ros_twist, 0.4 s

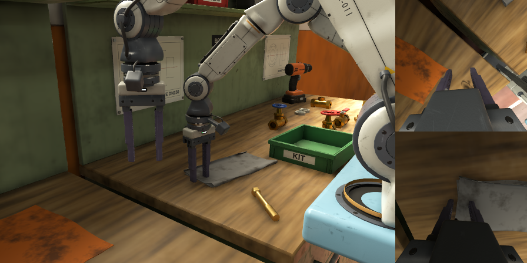R 737 4 863, 0 -3 -100, -21 -98 3, 34. L 680 250 1011, 0 0 -100, -71 -71 0, 41. Camera 245 647 1237, 59 -75 -29, -79 -62 1

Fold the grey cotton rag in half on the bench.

right_twist: {linear: {x: -0.004, y: -0.016, z: 0.000}, angular: {x: -0.01, y: 0.00, z: 0.00}}
right_gripper: {position: 0.018}
left_twist: {linear: {x: 0.000, y: 0.000, z: 0.000}, angular: {x: 0.00, y: 0.00, z: 0.00}}
left_gripper: {position: 0.041}
